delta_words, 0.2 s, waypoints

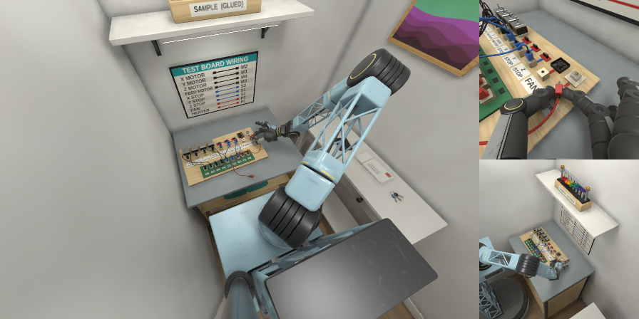R 101 852 731, -77 57 29, 35 0 94, 9, tips 0 -19 176, 30 110 168, 0 14 177, -30 110 168. Base. Camera 900, 0 84 54, 100 0 0

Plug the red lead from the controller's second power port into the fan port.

R down 2 tipaway 0 close 9t500503499i500500500m500495499r500500500 B500500500
